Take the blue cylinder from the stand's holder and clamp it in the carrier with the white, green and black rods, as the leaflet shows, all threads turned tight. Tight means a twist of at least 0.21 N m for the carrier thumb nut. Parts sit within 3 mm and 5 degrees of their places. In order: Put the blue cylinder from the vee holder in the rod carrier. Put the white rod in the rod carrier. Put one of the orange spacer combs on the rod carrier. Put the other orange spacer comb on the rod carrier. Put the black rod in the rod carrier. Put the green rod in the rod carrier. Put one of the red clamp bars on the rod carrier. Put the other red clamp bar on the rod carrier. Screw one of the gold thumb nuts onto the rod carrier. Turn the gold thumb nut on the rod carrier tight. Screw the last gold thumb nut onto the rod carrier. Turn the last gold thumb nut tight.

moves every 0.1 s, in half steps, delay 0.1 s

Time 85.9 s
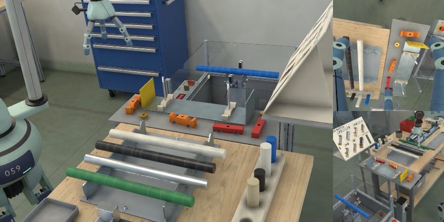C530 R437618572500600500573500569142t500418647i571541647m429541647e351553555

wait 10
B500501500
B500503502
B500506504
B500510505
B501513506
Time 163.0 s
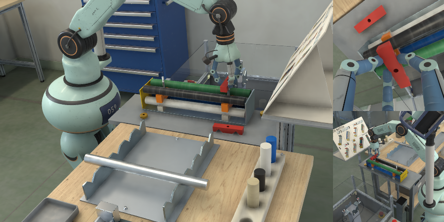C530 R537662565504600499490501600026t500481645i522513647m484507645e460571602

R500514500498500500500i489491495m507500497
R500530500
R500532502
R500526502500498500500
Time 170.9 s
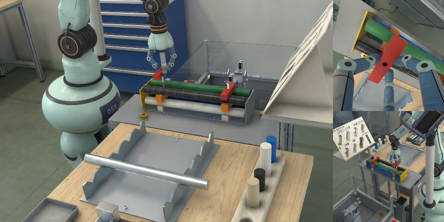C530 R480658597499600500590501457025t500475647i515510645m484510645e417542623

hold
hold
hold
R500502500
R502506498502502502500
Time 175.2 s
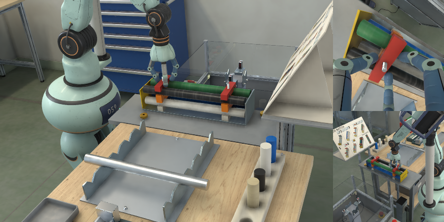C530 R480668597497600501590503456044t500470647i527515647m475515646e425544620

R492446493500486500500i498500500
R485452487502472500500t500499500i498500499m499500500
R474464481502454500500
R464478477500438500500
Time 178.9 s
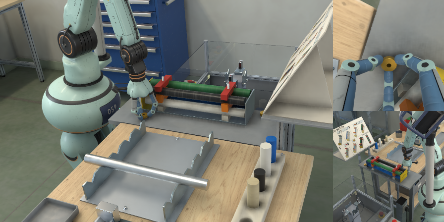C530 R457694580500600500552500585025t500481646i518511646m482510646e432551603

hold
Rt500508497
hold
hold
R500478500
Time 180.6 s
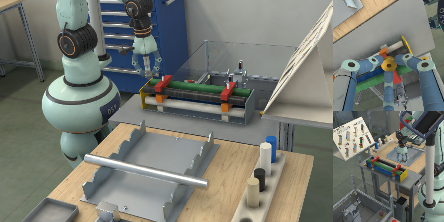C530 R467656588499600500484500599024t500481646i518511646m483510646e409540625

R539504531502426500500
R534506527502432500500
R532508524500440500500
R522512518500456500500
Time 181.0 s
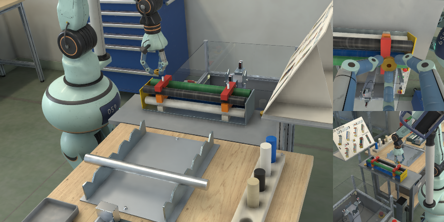C530 R475657595499600500435499576024t500481646i518511646m483510646e413541624

R513512512502474498500
R505508505502488498500
hold
hold
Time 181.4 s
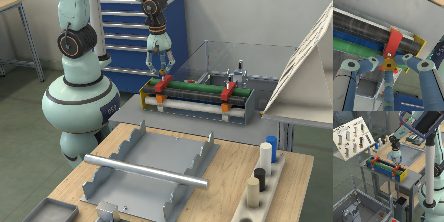C530 R478659598499600500419499558024t500481646i518511646m483510646e416541624

hold
R500502500
R500506498
R500510498
R500512500
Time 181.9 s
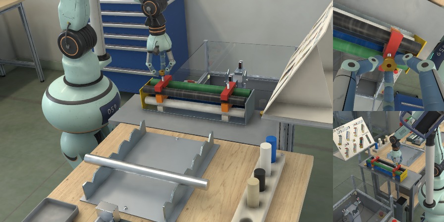C530 R478660597499600500419499559024t500481646i518511646m483510646e417542623

R500512500
R500512500
R500512500
R500512500i490492495m510494496
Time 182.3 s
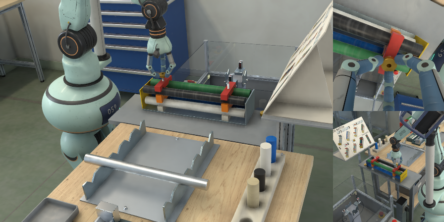C530 R478662597499600500419499559024t500481646i518511646m483510646e419542623

R500510500
R500510500
hold
R500500500
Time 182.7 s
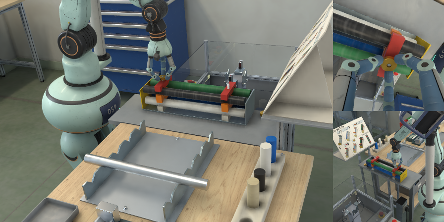C530 R478665597499600500419499559024t500481646i518510646m483511646e420543622

hold
Ri489494495
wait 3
R500500500500546500500
R500500500500592500500
R500500500500612500500
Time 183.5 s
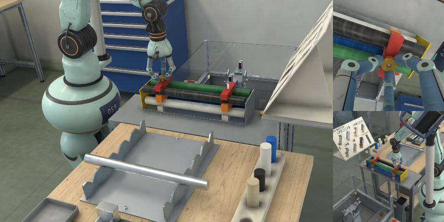C530 R478665597499600500427499568024t500481646i518510646m483511646e420543622

R500500500500612500500
R500502500500612500500
R500502500500612500500
R500500500500612500500
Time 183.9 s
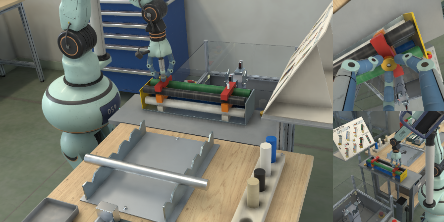C530 R478665597500600500502500600024t500481646i519509646m483511646e420542622

R500500502500610500500i488495495m508493496
R502502502500610500500
R502502500500610500500
R502500500500614500500
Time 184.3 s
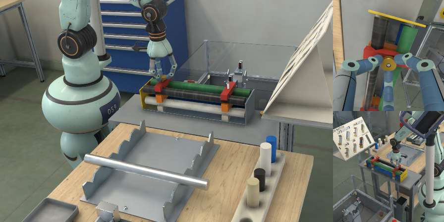C530 R478665597500600500581500558024t500480647i518509646m483510646e420542622

R502500500500612500500
R502502500500612500500
R502502500502614500500
R502500500500612500500
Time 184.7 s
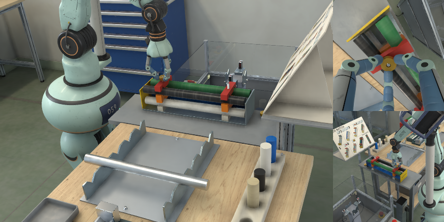C530 R478665597499600500599501489024t500480647i518509646m483510646e420543622

R502500500500610500500
R502502500500610500500
R502502500500612500500
R502500500500612500500
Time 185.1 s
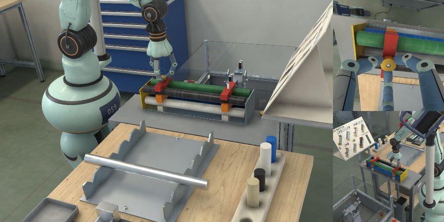C530 R478665597499600501558501419024t500480647i517510646m482509646e420543622

R502500500500612498500
R502502500500610500500
R502502500500610500500i490494495m511495495
R502500500498614500500
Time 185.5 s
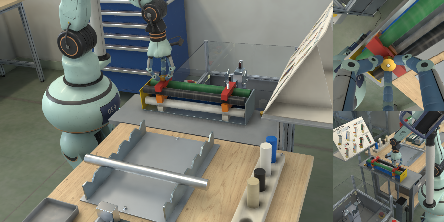C530 R478665597499600501479501402024t500480647i517510646m482509646e420543622

R500500500498612500500
R502502500500612500500
R502502500500612500500t500507497i492496496m508495496
R500502500500612500500t500502499i497498499m503498499
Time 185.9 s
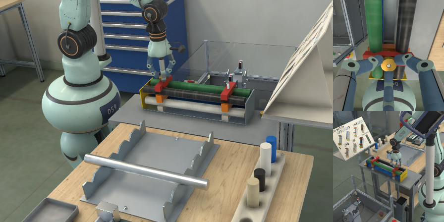C530 R478665597499600500413500450024t500481646i518510646m482511646e420543622

R500502500500604500500t500499500i501500500m499500500
R500500500500566500500t500496500i502501500m497501500
Rt500495500i504503500m495502500
Rt500492500i505504500m493503500
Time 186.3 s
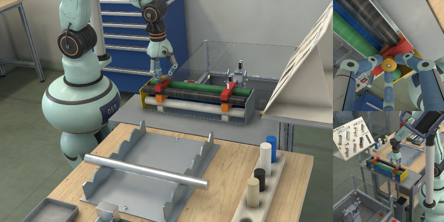C530 R478665597500600501402499517028t500479647i520510646m481512647e420543622

R500502500t500495500m496502500
R500502500500500500500
R500500500500480500500
R500498500500436500500
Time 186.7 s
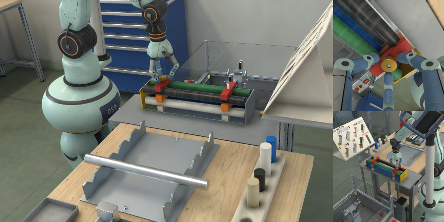C530 R478665597500600501402499519040t500472646i524514646m476514646e420543622

R500500500500400500500
R498500500500390500500
R498500500500390500500
R500500500500388500500
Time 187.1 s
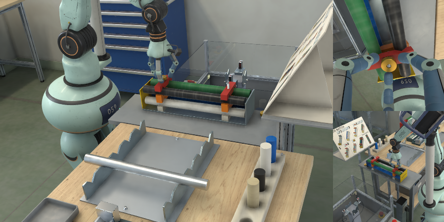C530 R478665597499600500409500458040t500472646i525514646m476514646e420543622

R500500500500388500500
R500500498500388500500
R500500498500388500500
R500500500500388500500
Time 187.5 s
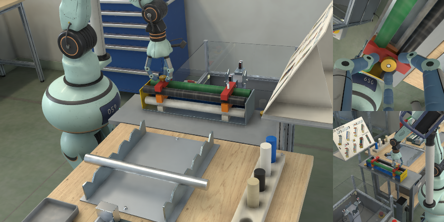C530 R478665597499600500471500404040t500472646i525514646m476514646e420543622

R500500500500390500500
R500500500500390500500
R500500500500388500500
R500500500500388500500
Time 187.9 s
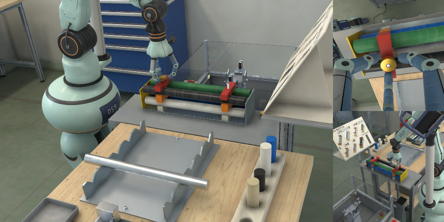C530 R478665597500600500551500414040t500472646i525514646m476514646e420542622

R500500500500388502500
R500500500500388502500
R500500500500390500500
R500500500500388500500
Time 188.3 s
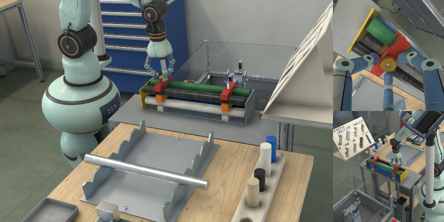C530 R478665597499600500598501481040t500472646i525514646m476514646e420543622

R500500500500388500500
R500500500500388500500
R500500500500388500500
R500500500500386502500
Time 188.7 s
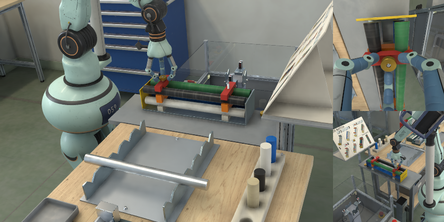C530 R478665597500600500580500560040t500472646i525514646m476514646e420542622

R500500500500390502500
R500500500500390500500
R500500500500388500500
R500500500500388500500
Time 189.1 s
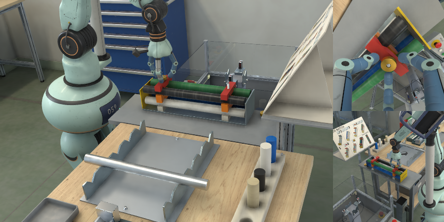C530 R478665597499600500509500600040t500472646i525514646m476514646e420543622

R500500500500390500500t500510500i491495500m509495500
R500500500500388500500t500503499i496497499m504498499
R500500500500408500500t500502500i498499500m502499500
R500500500500452500500t500504500i496497500m504498500
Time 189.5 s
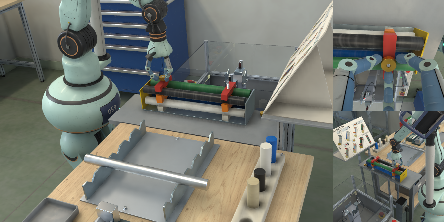C530 R478665597499600500432499574030t500478646i520512647m480511647e420543622

Rt500506499i494496498m506496498
Rt500511496i486492494m513492494
Rt500512494i484491491m516491491
R500500500500522500500
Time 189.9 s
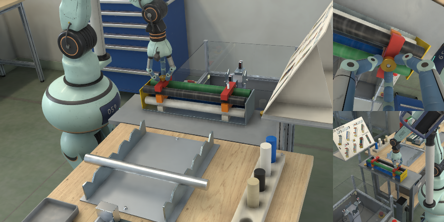C530 R478665597499600500418499558025t500480646i518510646m482510646e420543622

R500498500500564500500
R500498500500598500500t500512495m515490492
R500498500500610500500t500512494i483491491m516490491
R500498500500612500500t500513494m517489491
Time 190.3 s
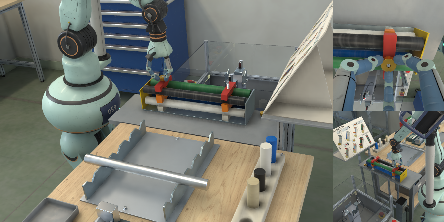C530 R478665597499600500449499586024t500480646i518509646m483510646e420543622

R500500500500612500500
R500498500500612500500
R500498500500612500500
R500500500500610500500
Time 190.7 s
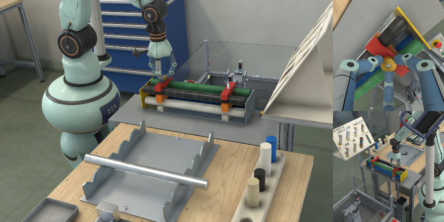C530 R478665597499600500530500595024t500480646i518509646m483510646e420543622

R500500500500612500500
R500498500500612500500
R500498500500612500500
R500500500500612500500
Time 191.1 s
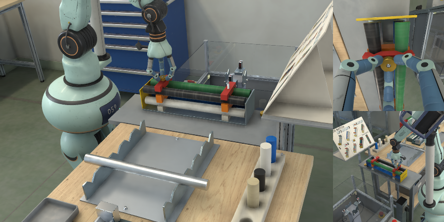C530 R478665597499600500591500542024t500480646i518509646m483510646e420543622

R500500500500612500500
R500498500500610500500
R500498500500612500500
R500500500500612500500i482492491m516489491
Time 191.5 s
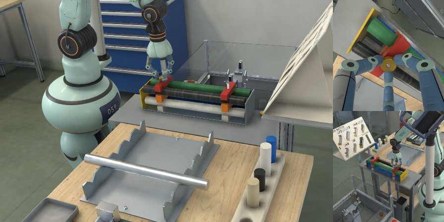C530 R478665597499600500588501452024t500480646i518509646m483510646e420543622

R500500500500610500500
R500498500500614500500
R500498500500614500500
R500500500500612500500
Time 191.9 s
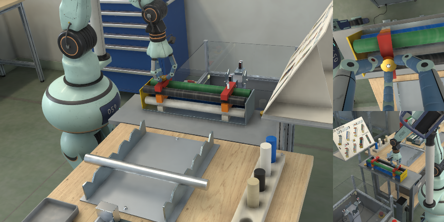C530 R478666597499600500533501406024t500480646i517510646m483510646e420543622

R500500500500612500500
R500498500500612500500
R500500500498614500500
R500500500498610500500
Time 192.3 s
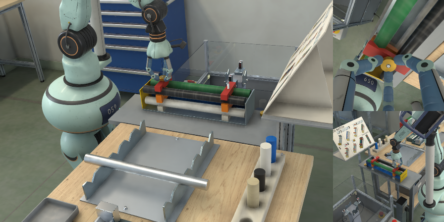C530 R478666597499600501451500413024t500480646i517510646m483510646e420543622

R500498500500610500500
R500500500500612500500t500507497i490495496m509494496
R500500500500612500500t500501500i499499500m501499500
R500498500500592500500t500498500i502501500m498501500
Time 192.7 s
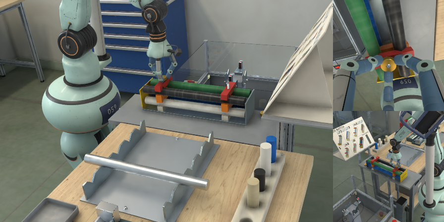C530 R478666597499600500401499487024t500480646i517510646m482510646e420543622

R500500500500546500500t500496500i503502500m497502500
Rt500494500i505503500m495503500
Rt500494500i505504500m495503500
hold
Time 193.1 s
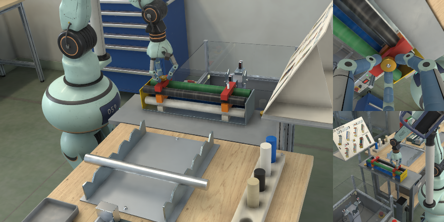C530 R478666597499600501402499518032t500476646i521511646m479512646e420543622

R500500500500478500500m498501500
R500500500500436500500
R500498500500402500500
R500498500500390500500
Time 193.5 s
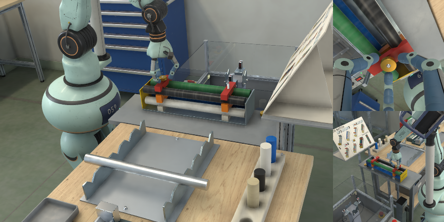C530 R478666597499600500400499497040t500472646i524514646m476514647e420543622

R500500500500388500500
R500500500500388500500
R500500500500388500500
R500500500500388500500
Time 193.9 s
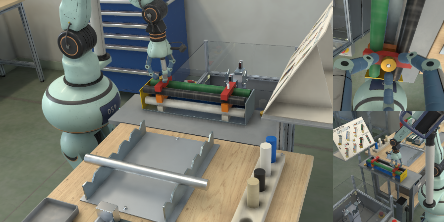C530 R478665597499600500435500424040t500472646i524514646m476514647e420543622

R500500500500388500500
R500500500500388500500
R500500500500388500500
R500500500500390500500
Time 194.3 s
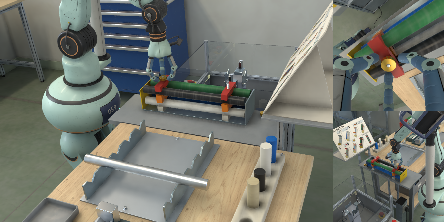C530 R478665597500600500513500401040t500472646i524514646m476514647e420543622

R500500500500388502500
R500500500500388502500
R500500500502390500500
R500500500502388500500
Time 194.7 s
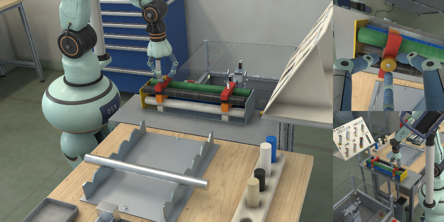C530 R478665598499600500582500443040t500472646i524514646m476514647e420543622

R500500500500386500500
R500500500500390500500
R500500500500390500500
R500500500500388500500
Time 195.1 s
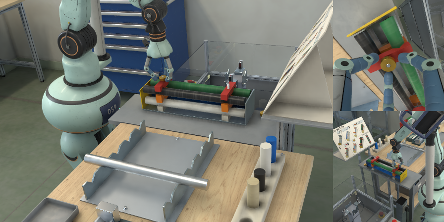C530 R478665597500600500597500522040t500472646i524514646m476514647e420543622

R500500500500388500500
R500500500500388500500
R500500500498388500500
R500500500498388500500
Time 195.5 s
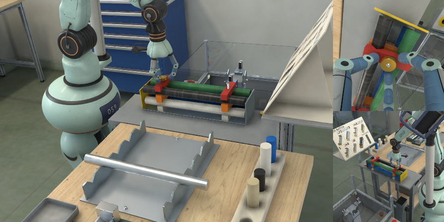C530 R478665597500600501548500588040t500472646i524514646m476514647e420543622

R500500500500388500500
R500500500500388500500
R500500500500388500500t500510500i492495500m509495500
R500500500500388500500t500502500i497498499m504498499
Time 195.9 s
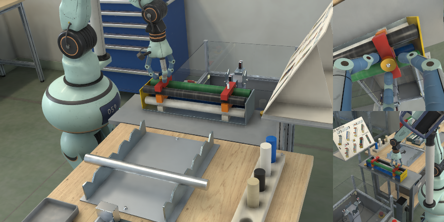C530 R478665597500600500468500595040t500472646i524514646m476514647e420543622

R500500500500408500500t500502500i498499500m502499500
R500500500500454500500t500504500i496498500m504498500
R500500500500486500500t500504501i497498501m503498501
Rt500504500m504498500
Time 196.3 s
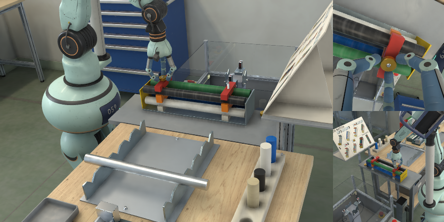C530 R478665597500600500419500558031t500477646i520512646m480511646e420543622

Rt500502499i498498499m503498498
R500500500500522500500t500508496i490494495m510494494
R500500500500566500500t500513494i484491491m517490491
R500500500500600500500t500515493i481490490m518489490
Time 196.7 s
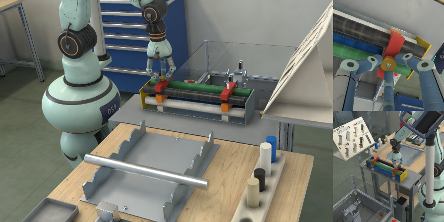C530 R478665598500600500422500562025t500479646i518510647m483510646e420543622

R500500500500610500500
R498500500500612500500
R498500500500614500500m517489490
R500500500500612500500
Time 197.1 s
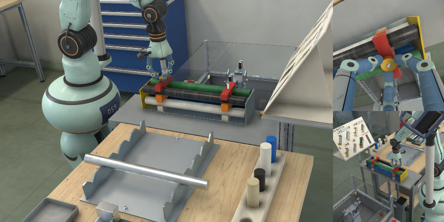C530 R478666597500600500488500599024t500480646i517509646m484510646e420543622

R500500500500612500500
R498498500500612500500
R498500500500612500500
R500500500500610500500
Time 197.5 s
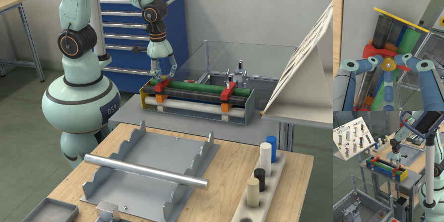C530 R478666597500600500566500575024t500480646i517510646m483510646e420543622

R500498500500610500500
R498500500500612500500
R498500500500612500500
R500500500500614500500
